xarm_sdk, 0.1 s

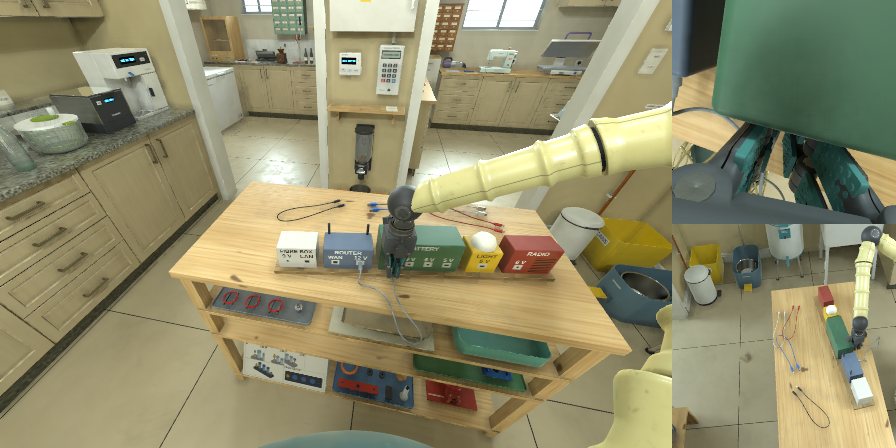R 621 -249 58, 2 -1 -100, -18 -98 0, 11. Base. Camera 136 -13 630, 78 -11 -62, -14 -99 0
arm.set_servo_cartesian([621.4, -248.7, 57.9, 179.9, -1.4, -10.1])
arm.set_gripper_position(80)
base.move(0.0, 0.0, 0.0)

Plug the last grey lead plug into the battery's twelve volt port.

arm.set_servo_cartesian([618.8, -247.9, 59.5, 179.9, -1.3, -10.1])
arm.set_gripper_position(188)
base.move(-0.2, 0.0, 0.0)
